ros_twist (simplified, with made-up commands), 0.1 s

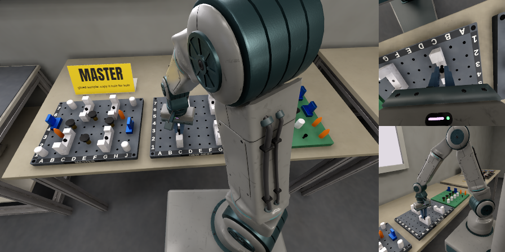R 386 183 74, 0 1 -100, 17 98 1, 11. Base. Head -1 54. Camera -4 149 645, 58 -1 -81, -1 -100 0

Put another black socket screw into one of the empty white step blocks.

twist: {linear: {x: 0.001, y: 0.001, z: -0.025}, angular: {x: 0.00, y: 0.00, z: 0.00}}
gripper: {position: 0.000}
cmd_vel: {linear: {x: 0.000, y: 0.000}, angular: {z: 0.00}}
head: {pan: 0.00, tilt: 0.00}
